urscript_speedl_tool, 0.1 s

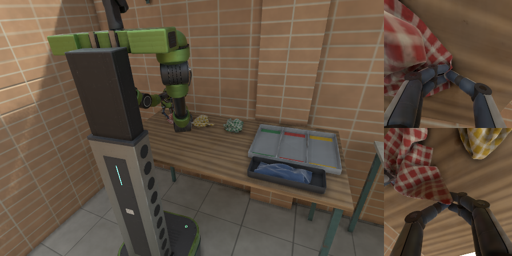R -162 659 1490, -1 100 1, 68 1 -73, 0, tips 0 -5 142, 12 7 144, -12 6 144. L -258 757 1652, 2 100 0, -96 2 27, 0, tips 0 5 141, 12 -7 143, -12 -8 144. Base. Camera 771, -4 47 88, 100 8 0

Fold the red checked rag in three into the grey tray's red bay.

speedl(in_tool([0.000, 0.000, 0.000, 0.00, 0.00, 0.00]), a=5) # right
rq_move(254) # right
set_thumb([0.000, 0.000, 0.000]) # right
set_index([0.000, 0.000, 0.000]) # right
set_middle([0.000, 0.000, 0.000]) # right
speedl(in_tool([0.000, 0.000, 0.000, 0.00, 0.00, 0.00]), a=5) # left
rq_move(255) # left
set_thumb([0.000, -0.012, -0.007]) # left
set_index([0.000, 0.016, -0.006]) # left
set_middle([0.000, 0.013, -0.009]) # left
set_base([0.000, 0.000, 0.00])
